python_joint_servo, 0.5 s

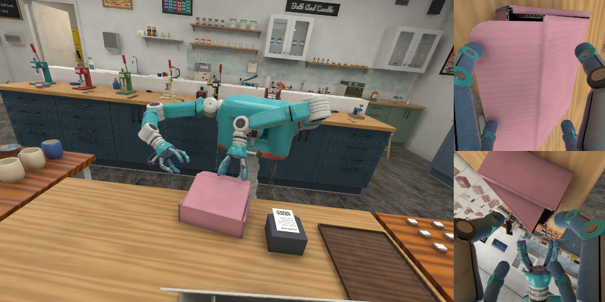R joints 41 76 -42 101 -45 46 39, 492 -257 953, 27 84 -46, -89 41 22, 75, tips 0 -44 123, 44 0 123, 0 44 123, -44 0 123. L joints 114 23 -96 97 -99 70 147, 473 -23 952, 47 1 -88, 61 72 33, 125, tips 0 69 123, 69 0 123, 0 -70 123, -69 0 124. Torso joints 396. Base. Camera 1190 99 1387, -89 -20 -41, -26 96 9
right.servo_j([0.715, 1.331, -0.731, 1.769, -0.778, 0.796, 0.676])
right.gripper.move(0.075)
right.move_thumb(0.000, -0.044, 0.123)
right.move_index(0.044, 0.000, 0.123)
right.move_middle(0.000, 0.044, 0.123)
right.move_ring(-0.044, 0.000, 0.123)
left.servo_j([1.984, 0.410, -1.681, 1.701, -1.736, 1.217, 2.566])
left.gripper.move(0.125)
left.move_thumb(0.000, 0.069, 0.123)
left.move_index(0.069, 0.000, 0.123)
left.move_middle(0.000, -0.070, 0.123)
left.move_ring(-0.069, 0.000, 0.124)
torso.move(0.396)
base.move(0.000, 0.000, 0.000)

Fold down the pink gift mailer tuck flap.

right.servo_j([1.046, 1.293, -0.988, 1.707, -1.091, 0.945, 1.097])
right.gripper.move(0.096)
right.move_thumb(0.000, -0.056, 0.123)
right.move_index(0.056, 0.000, 0.124)
right.move_middle(0.000, 0.057, 0.123)
right.move_ring(-0.056, 0.000, 0.123)
left.servo_j([1.999, 0.385, -1.704, 1.786, -1.835, 1.226, 2.694])
left.gripper.move(0.126)
left.move_thumb(0.000, 0.073, 0.123)
left.move_index(0.073, 0.000, 0.123)
left.move_middle(0.000, -0.073, 0.123)
left.move_ring(-0.073, 0.000, 0.124)
